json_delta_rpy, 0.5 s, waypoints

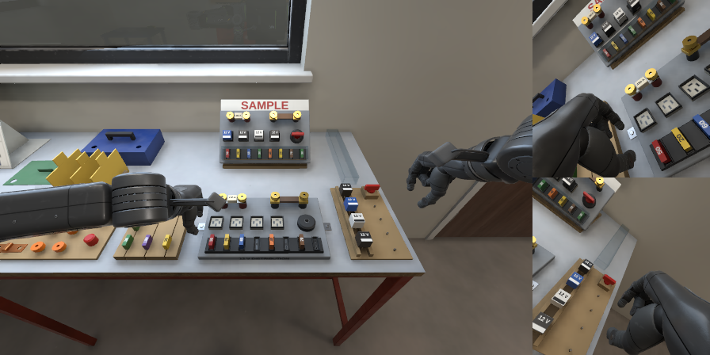R 427 -327 161, 0 0 -100, 100 -1 0, 20, tips 15 23 124, 15 71 126, 6 44 74, -10 41 66, -22 39 59. L 416 164 78, 0 0 -100, -100 0 0, 20, tips 15 -22 124, 15 -71 125, 6 -44 72, -10 -40 65, -21 -39 59. Base. Head 0 40. Camera 103 -1 512, 73 0 -68, 0 -100 0

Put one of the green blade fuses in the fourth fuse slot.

{"right": {"position": {"x": -0.3, "y": 0.7, "z": 0.7}, "rotation": {"roll": -0.1, "pitch": -0.1, "yaw": 0.0}, "thumb": {"thumb_x": -0.7, "thumb_y": -0.6, "thumb_z": -0.1}, "index": {"index_x": 0.4, "index_y": -0.3, "index_z": 0.0}, "middle": {"middle_x": -0.1, "middle_y": 0.1, "middle_z": 0.2}, "ring": {"ring_x": 0.0, "ring_y": 0.0, "ring_z": 0.2}, "little": {"little_x": 0.6, "little_y": 0.1, "little_z": -0.5}}, "left": {"position": {"x": 25.7, "y": 172.0, "z": -7.2}, "rotation": {"roll": 0.4, "pitch": 0.5, "yaw": 0.0}, "thumb": {"thumb_x": 0.0, "thumb_y": 0.1, "thumb_z": 1.0}, "index": {"index_x": -0.2, "index_y": 0.1, "index_z": 0.0}, "middle": {"middle_x": 0.0, "middle_y": 0.0, "middle_z": 1.5}, "ring": {"ring_x": 0.0, "ring_y": -0.1, "ring_z": 0.7}, "little": {"little_x": 0.6, "little_y": 0.3, "little_z": 0.6}}, "base": {"forward": -0.1, "left": -0.1, "turn_left": 0.0}}
